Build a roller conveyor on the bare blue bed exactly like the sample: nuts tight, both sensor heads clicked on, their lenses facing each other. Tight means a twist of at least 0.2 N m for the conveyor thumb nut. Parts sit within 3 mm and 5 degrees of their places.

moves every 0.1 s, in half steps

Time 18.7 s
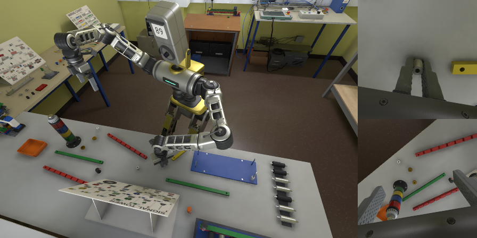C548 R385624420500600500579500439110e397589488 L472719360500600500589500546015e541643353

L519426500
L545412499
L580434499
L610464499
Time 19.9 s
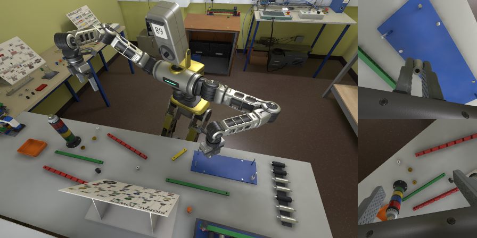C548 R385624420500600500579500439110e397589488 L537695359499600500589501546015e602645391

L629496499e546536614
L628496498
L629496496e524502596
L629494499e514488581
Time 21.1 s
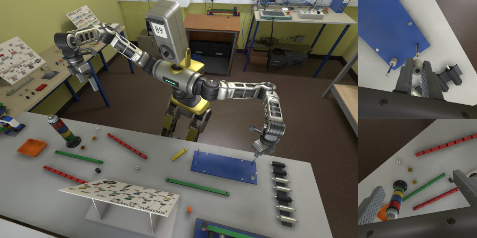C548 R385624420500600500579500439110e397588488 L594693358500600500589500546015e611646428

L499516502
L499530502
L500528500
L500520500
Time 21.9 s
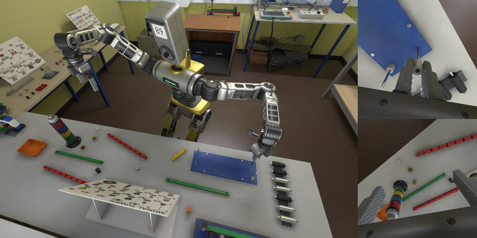C548 R385624420500600500579500439110e397589488 L594700359500600500589500546015e611648428

Le500500500
hold
L500500500
hold
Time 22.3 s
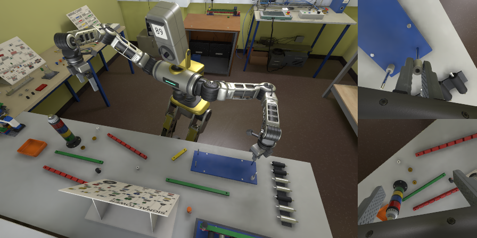C548 R384624420500600500579500439110e397589488 L594701359500600500589500546015e611648428

hold
hold
L500524500
L500546500
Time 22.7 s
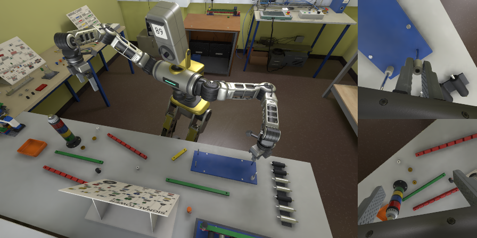C548 R385624420500600500579500439110e397589488 L594705359500600501589500546015e611648428

L500560500e498512499
L500566500e498518496
L500556500
L500540500
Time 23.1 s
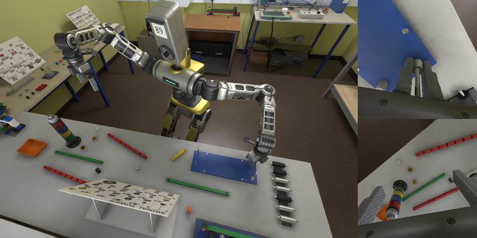C548 R385624420500600500580500439110e397588488 L594717359500600501589500546015e611650428

L500520500
hold
hold
L500500500500500500514
hold
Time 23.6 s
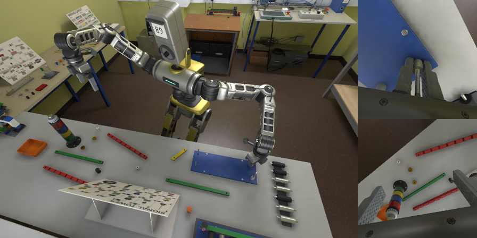C548 R385624420500600500579500439110e397588488 L594719359500600500589500546023e611650427

hold
hold
L500496500
L500480500
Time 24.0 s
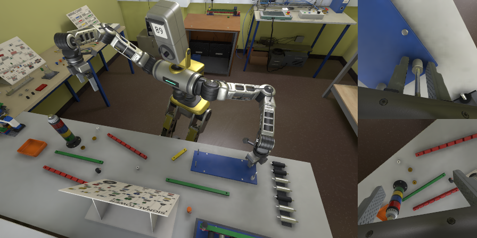C548 R385624420500600500579500439110e397588488 L594718359500600500589500546029e611650427

L500458500e500498504
L500428500e500494507
L494406499e502486501
L469406497e501486487
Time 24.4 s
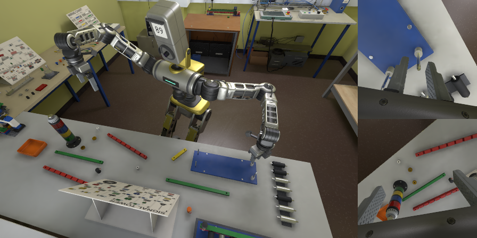C548 R385624420500600500579500439110e397588488 L593701358500600500589500546029e611648428

L439418493e501488468
L414442488e499490451
L405464487e497494442
L423478488e494494445
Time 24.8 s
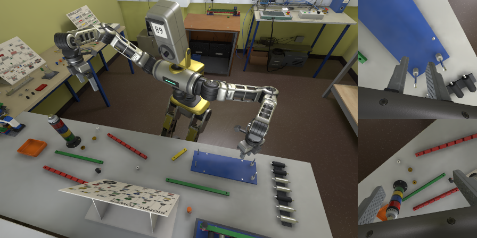C548 R385624420500600500579500439110e397588488 L574689356500600500589500546029e611646419

L448486494
L473492498
hold
hold
hold
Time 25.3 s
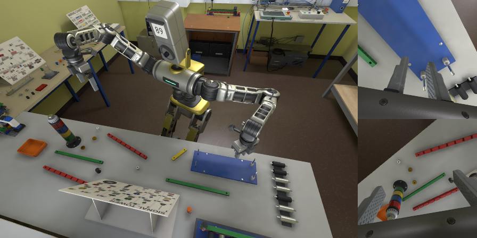C548 R385624420500600500579500439110e397588488 L570688356500600500589500546029e610646414

R498502499
R492514498500502500500
R480532495501506498500e480520498
R467554492501510498500e465536495
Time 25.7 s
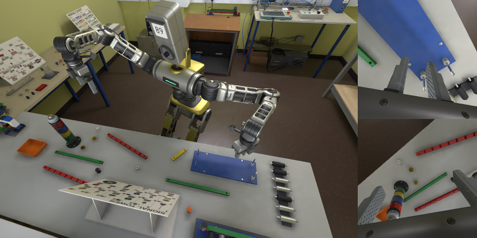C548 R382629419501600500578499437110e395590488 L570688356500600500589500546029e610646414

R459574491499512497500e457548497 L498500499
R450592493499516497500e453560500
R445604497499520497500e451570503
R444614504499522497500e454576510
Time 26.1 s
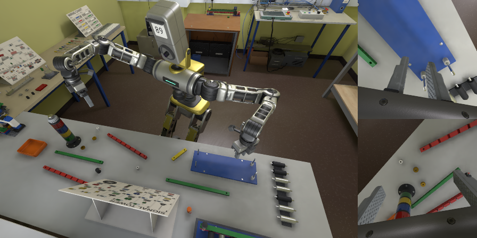C548 R370650418503600500568498427110e385603487 L570688355500600500589500546029e610645414

R445618514500524500500e460578516
R448614520499524502500e465578523
R452604525499522502500e471574525
R459592529501522503500e480562525
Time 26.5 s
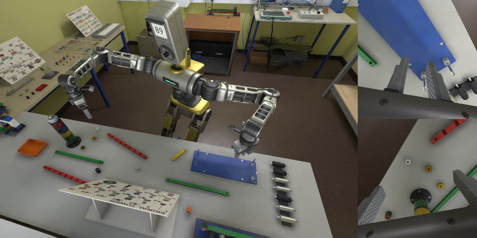C548 R359675423503600500554498416110e377620492 L570688355500600500589500546029e610646414

R467576527501518505500e487550525
R477556523500514504500e492536521
R485534517499510502500e496520514
R493516508e498512508
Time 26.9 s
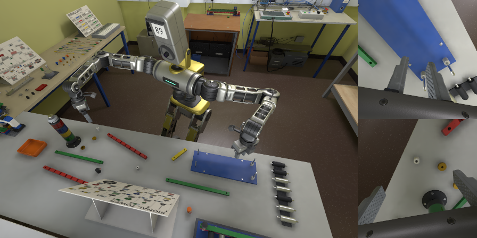C548 R354685427500600500546500411110e375629496 L570688355500600500589500546029e610646414

Re499502502
hold
hold
hold
hold
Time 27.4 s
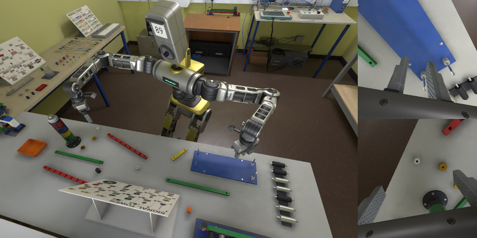C548 R354686427500600500546500411110e375629497 L570688355500600500589500546029e610645414

R500518500502500501460
R500540500502500501460
R500564500500500500460
R502578501498500499466
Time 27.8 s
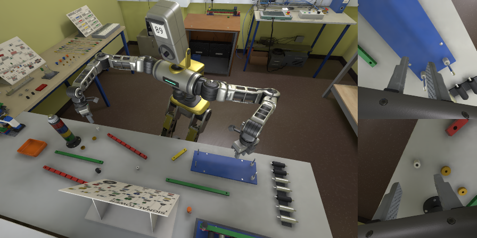C548 R354696427500600500546500411039e375632496 L570688355500600500589500546029e610645414

R502586501
R500586500
R500576500
R499562502
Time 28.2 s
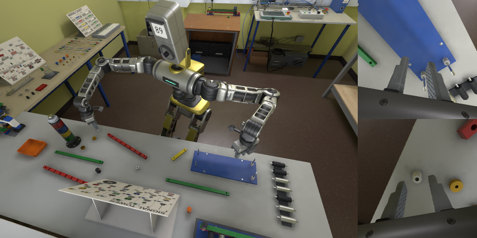C548 R355714427500600500546500411036e374639494 L570688355500600500589500546029e610645414

R502550501
R502538501
R500520500
hold
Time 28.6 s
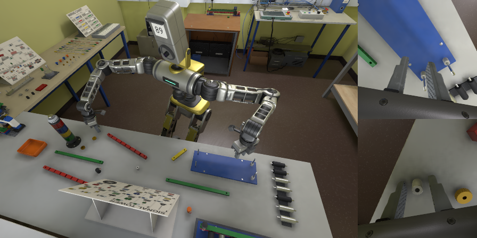C548 R355721427500600500546500411036e374642493 L570688355500600500589500546029e610645414

R500500500
R500500500502500501464
hold
R500500500500500500500
hold
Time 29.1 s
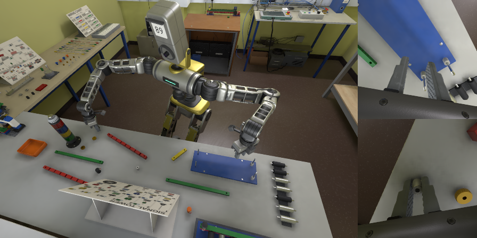C548 R355721427500600500546500411015e374642493 L570688355500600500589500546029e610645414

hold
hold
R500480500
R500462500e501476505
R500454500e500478507
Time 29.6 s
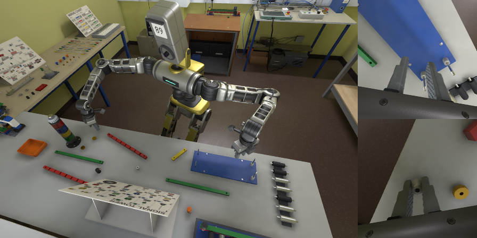C548 R355717427500600500546500411015e374639493 L570688355500600500589500546029e610646414

R500458500e500488507
R500474500e501488503
Re500496500
hold
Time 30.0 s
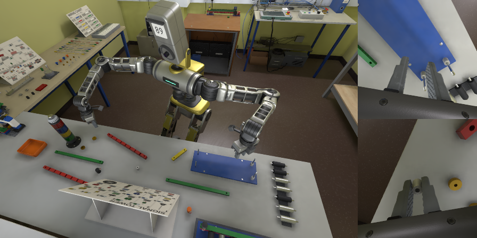C548 R355711427500600500546500411015e374637494 L570688355500600500589500546029e610646414

hold
hold
B499500505
B499500514
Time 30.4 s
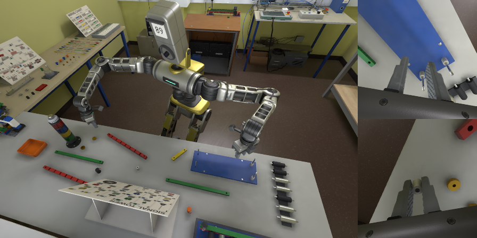C548 R355711427500600500546500411015e374638494 L570688356500600500589500546029e611645414

B498500525
R501500498 B497500534
R501500498 L502500501 B497500542
B497500550
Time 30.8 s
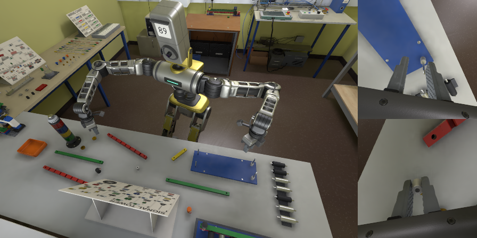C548 R362711411500600500556500417015e373638482 L584688366500600500583500556029e616645427

R501500498 L502500501 B496500558
R501500498 B495500565
B495499570
B495499573
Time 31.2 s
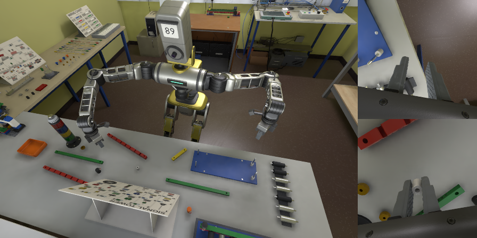C548 R379711385500600500572500431015e374638458 L605688388500600500569500572029e624645452

L500500500 B495500576
B495500578
B495499578
R500500500 B495499577
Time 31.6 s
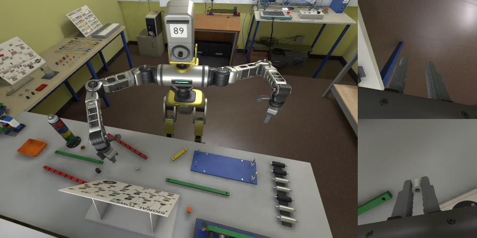C548 R404711360500600500587500450015e382638430 L623688417500600500550500587029e626645484

B495500575
B495500571
B495500566
B496500561
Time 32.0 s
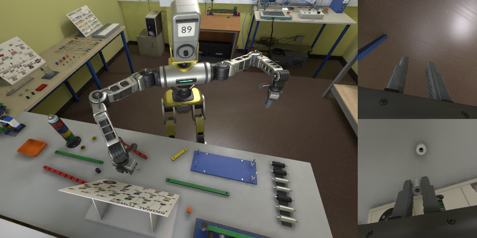C548 R431711344500600500595500470015e395638407 L633688447500600500530500595029e621645514

B496500554
R500500500 B497500546
L498500499 B497500538
R497500501 L499500497 B498500529
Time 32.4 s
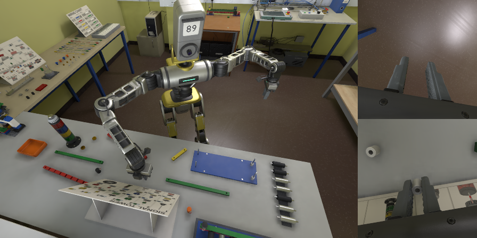C548 R450711337500600500599500483015e407638393 L636688466500600500517500599029e614645532

B499500519
B500500508
R498500499 L499500497
hold
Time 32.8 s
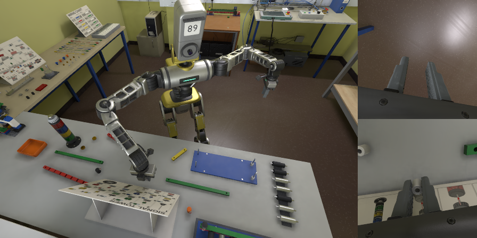C548 R453711336500600500599500486015e409638391 L636688469500600500515500599029e612645536

hold
hold
R519496511
R543492526
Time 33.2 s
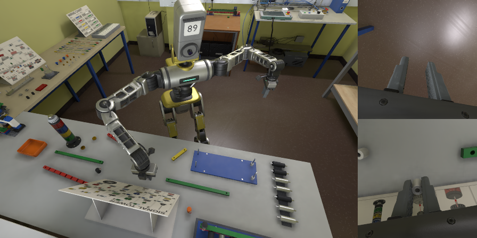C548 R455710338500600500599500485015e409637391 L636688469500600500515500599029e612645536

R571484541
R592480553
R604478560
R607478562e548478475
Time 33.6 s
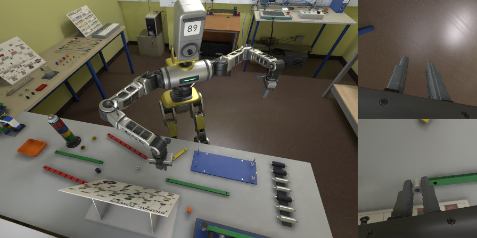C548 R476706350500600500599500486015e415635387 L636688469500600500515500599029e612645536

R607478562
R607476562
R607476562
R607478562
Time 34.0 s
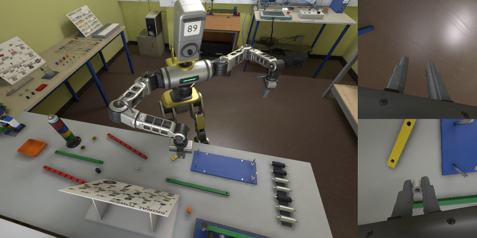C548 R500701364499600500599501485015e430631381 L636688469500600500515500599029e612645536

R605478561
R598480559e584482488
R575484546
R552488529
